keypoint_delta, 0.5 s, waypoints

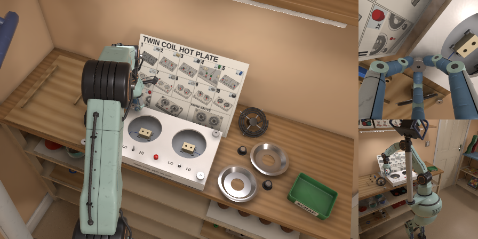R -134 954 773, 0 100 0, -22 0 -97, 21, tips 0 -18 146, 16 9 146, -17 9 146. Base. Camera 1030, 4 80 60, 100 -5 0

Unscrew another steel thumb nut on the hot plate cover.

R500499500507500502493500497t500498500i502501500m498501500 B500500500
